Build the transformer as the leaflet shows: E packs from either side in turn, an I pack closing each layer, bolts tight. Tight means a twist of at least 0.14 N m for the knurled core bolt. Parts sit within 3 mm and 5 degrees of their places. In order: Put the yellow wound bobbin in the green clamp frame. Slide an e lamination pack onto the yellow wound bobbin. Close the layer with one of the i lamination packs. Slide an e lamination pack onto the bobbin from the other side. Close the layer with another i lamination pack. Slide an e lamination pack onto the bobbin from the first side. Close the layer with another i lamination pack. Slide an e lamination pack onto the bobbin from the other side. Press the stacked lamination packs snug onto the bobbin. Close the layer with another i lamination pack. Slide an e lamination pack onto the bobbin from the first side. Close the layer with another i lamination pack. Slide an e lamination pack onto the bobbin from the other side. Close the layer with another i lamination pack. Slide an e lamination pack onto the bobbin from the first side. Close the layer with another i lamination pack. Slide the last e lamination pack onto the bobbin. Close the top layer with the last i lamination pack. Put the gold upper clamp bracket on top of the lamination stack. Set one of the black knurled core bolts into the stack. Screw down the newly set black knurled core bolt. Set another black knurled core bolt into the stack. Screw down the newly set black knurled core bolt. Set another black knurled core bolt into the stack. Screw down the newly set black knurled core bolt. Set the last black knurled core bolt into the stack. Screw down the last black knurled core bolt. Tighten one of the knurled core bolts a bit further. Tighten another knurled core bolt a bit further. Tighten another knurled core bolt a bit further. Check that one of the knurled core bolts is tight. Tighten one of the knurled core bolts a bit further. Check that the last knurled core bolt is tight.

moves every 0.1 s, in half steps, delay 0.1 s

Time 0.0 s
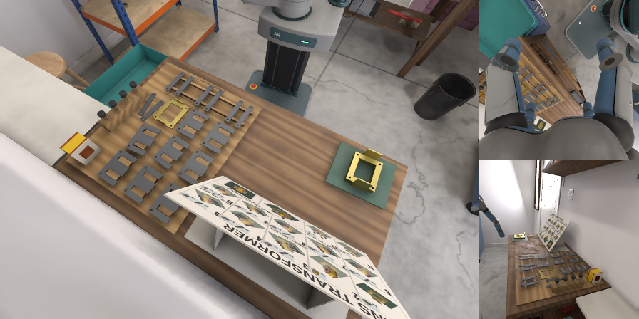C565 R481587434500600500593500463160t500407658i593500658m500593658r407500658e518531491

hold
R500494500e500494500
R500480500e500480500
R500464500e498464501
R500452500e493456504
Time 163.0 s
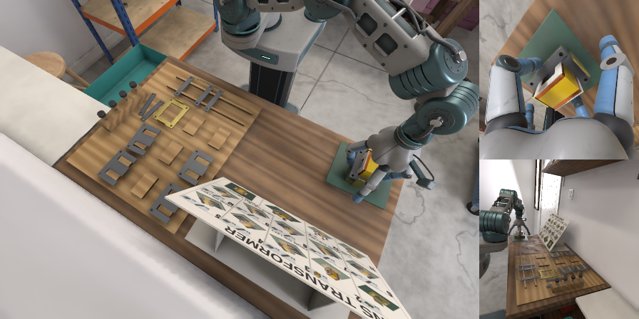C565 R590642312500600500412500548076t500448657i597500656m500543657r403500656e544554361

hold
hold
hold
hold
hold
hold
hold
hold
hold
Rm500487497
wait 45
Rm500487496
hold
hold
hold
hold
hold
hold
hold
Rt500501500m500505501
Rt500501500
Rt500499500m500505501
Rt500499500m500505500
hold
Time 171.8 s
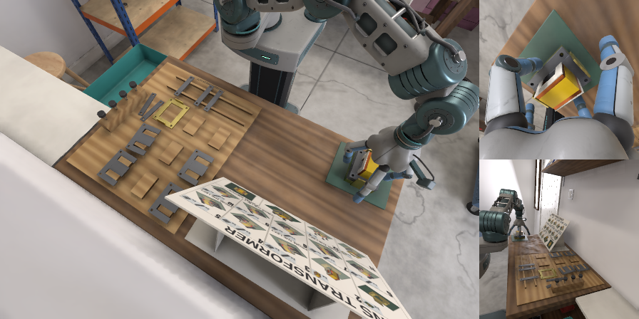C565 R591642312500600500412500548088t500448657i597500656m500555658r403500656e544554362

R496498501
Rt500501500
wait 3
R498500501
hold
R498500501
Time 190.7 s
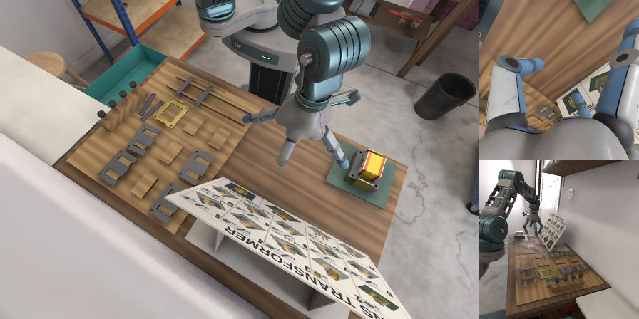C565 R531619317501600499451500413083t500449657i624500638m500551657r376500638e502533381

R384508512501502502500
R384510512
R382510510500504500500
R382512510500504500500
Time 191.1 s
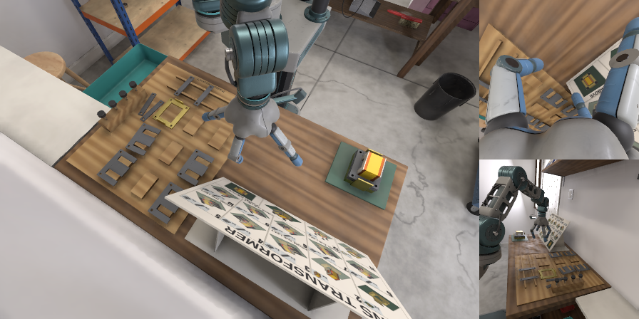C565 R505621320500600500451500413083t500449657i624500638m500551657r376500638e490531386

R382514510501504502500
R384514509501506502500
R384514506e451518509
R383514502498506501500e451520503
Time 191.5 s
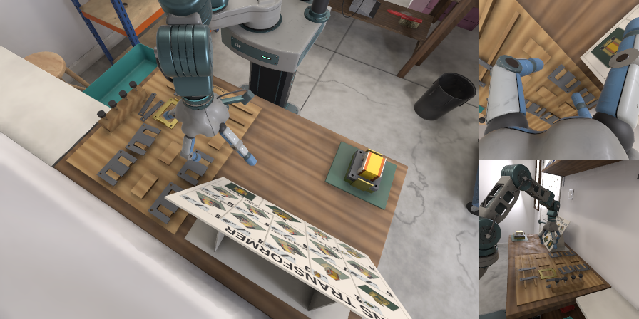C565 R480624322500600500448500415083t500449657i624500638m500551657r376500638e480531389

R387518491498506501500
R395522472500506500500
R419524445
R447524419
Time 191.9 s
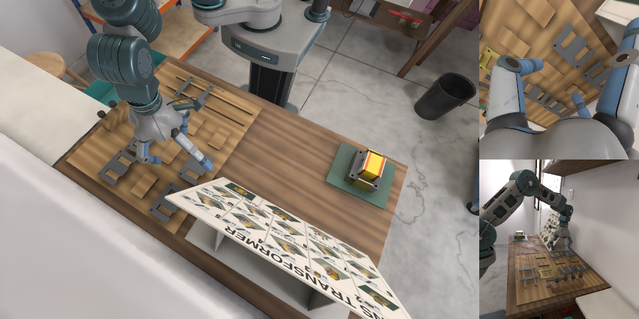C565 R455628320501600500444501417083t500449657i624500638m500551657r376500638e469537386

R488526402500498503500
R516528399500496503500
R529528412497496503500
R529528430497496503500
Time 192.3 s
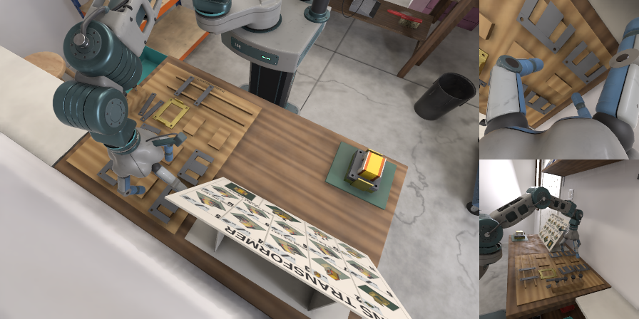C565 R450633301501600501445502416083t500449657i624500638m500551657r376500638e468550368

R520522455498496501500
R514514473498496501500
R507506489
hold
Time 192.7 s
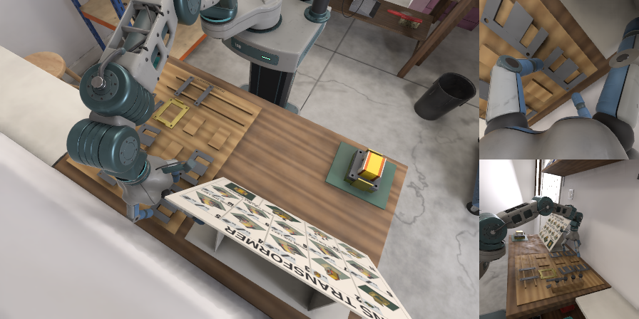C565 R454638290500600501448501415083t500449657i624500638m500551657r376500638e471558358

hold
R502508499
R500516497
R502524496
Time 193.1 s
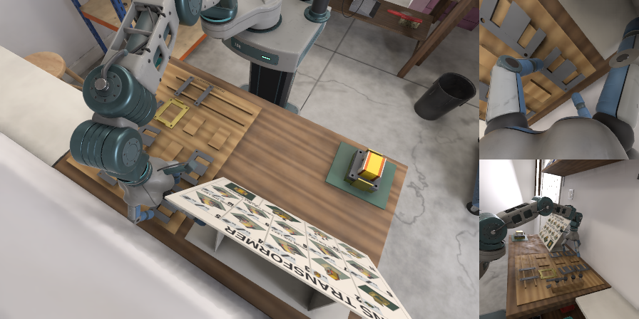C565 R454639290500600500448500415083t500449657i624500638m500551657r376500638e472558358

R503528497
R502524499
R500514500
R500506500
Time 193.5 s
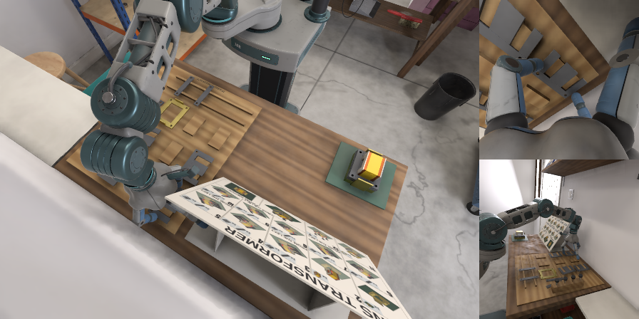C565 R455644289500600500448500415083t500449657i624500638m500551657r376500638e472560357

hold
Rt500499500
hold
Rt500506500m500494500
Rt500512500m500488500
hold
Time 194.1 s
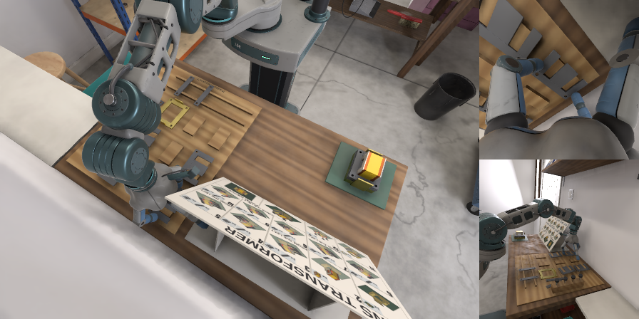C565 R455645289500600500448500415080t500451657i624500638m500550657r376500638e472561357

Rt500512500m500488500
Rt500506498i499500501m500491498
Rt500519493i496500503m500472490r503500503
Rt500530487i493500506m500455479r506500506
Rt500534486i493500506m500451475r507500506
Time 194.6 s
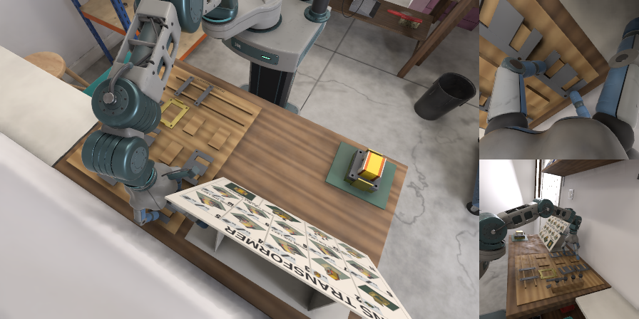C565 R455644289500600500448500415072t500455658i623500639m500546658r376500638e472560357

Ri493500505r508500506
R500500500i493500505r507500506
R500498500i493500505r507500505
R500494500i493500505r507500505
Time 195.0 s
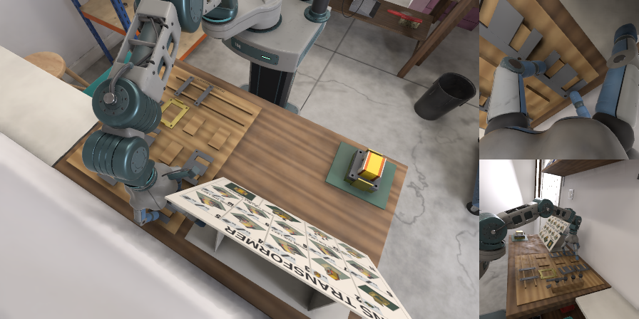C565 R455644289500600500448500415072t500455657i614500646m500546658r385500646e472560357

R500480500i493500505r506500504
R500468500i493500504r506500504
R500466500i494500504
R500474500
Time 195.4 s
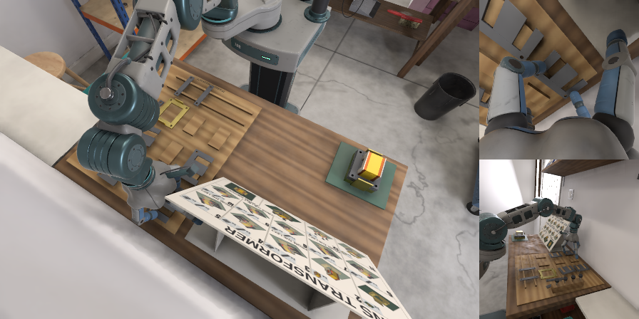C565 R455641289500600500448500415072t500455657i606500652m500546658r392500651e472559357

R500486500i496500502
Ri499500500
hold
Ri499500500
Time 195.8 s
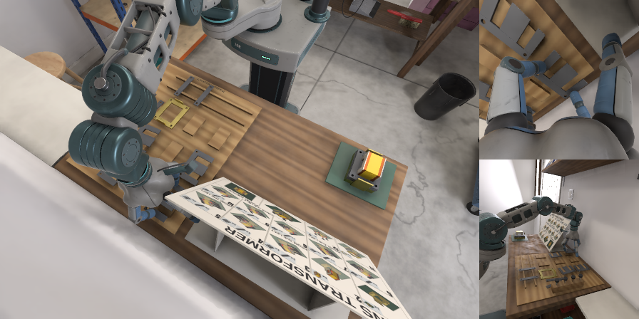C565 R455637289500600500448500415072t500455657i601500654m500546658r395500653e472557358

Rt500532489i509500494
Ri515500490
Ri517500489
Ri516500488
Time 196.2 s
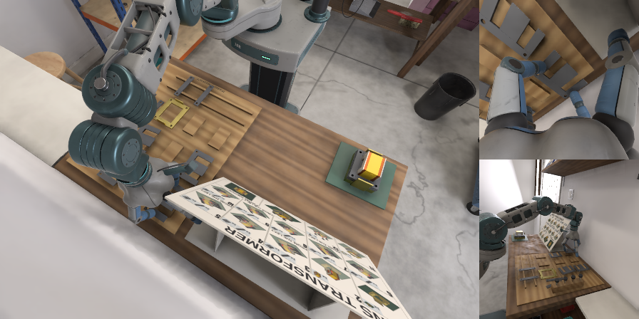C565 R455637289500600500448500415072t500455657i611500648m500546658r395500653e472557358

Ri512500490
hold
Ri505500495
hold
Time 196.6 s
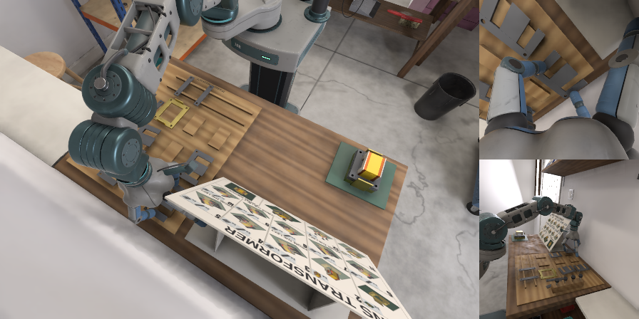C565 R455637289500600500448500415072t500455657i625500637m500546658r395500653e472557358

hold
hold
R496492508500498500500
R491486520500496500500
R476482543500492500500
